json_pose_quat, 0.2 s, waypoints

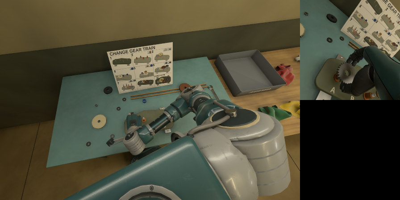R 312 -12 945, 12 -2 -99, 96 -26 12, 52, tips 15 12 124, 24 79 125, 6 80 125, -10 42 56, -22 42 51. Base. Camera 109 -30 1616, 40 -19 -90, -43 -90 0
{"arm": {"position": [0.312, -0.012, 0.945], "rotation": [0.043, 0.794, 0.605, 0.043], "gripper": 0.052, "thumb": [0.015, 0.012, 0.124], "index": [0.024, 0.079, 0.125], "middle": [0.006, 0.080, 0.125], "ring": [-0.010, 0.042, 0.056], "little": [-0.022, 0.042, 0.051]}, "base": [0.000, 0.000, 0.000]}

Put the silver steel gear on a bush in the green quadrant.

{"arm": {"position": [0.312, -0.012, 0.939], "rotation": [0.037, 0.791, 0.609, 0.045], "gripper": 0.038, "thumb": [0.017, 0.035, 0.120], "index": [0.023, 0.067, 0.123], "middle": [0.006, 0.069, 0.123], "ring": [-0.010, 0.042, 0.057], "little": [-0.021, 0.041, 0.052]}}
